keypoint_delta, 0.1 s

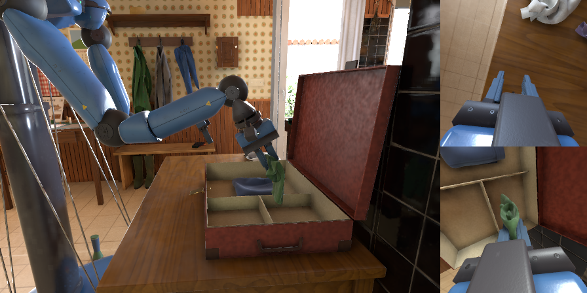R 134 212 606, 47 88 3, 88 -47 5, 16. L -65 285 1278, 42 91 8, 17 0 -99, 41. Base. Camera 388, -1 24 97, 100 2 0

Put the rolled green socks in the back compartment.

R502510497502498500494503500 L500500500 B500500500
